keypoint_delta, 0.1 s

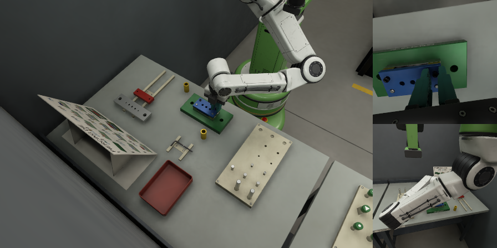R 73 919 655, 0 100 0, 82 0 -57, 16. Base. Camera 993, -5 85 53, 100 6 0

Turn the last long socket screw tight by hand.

R500500500494500484506499515 B500500500
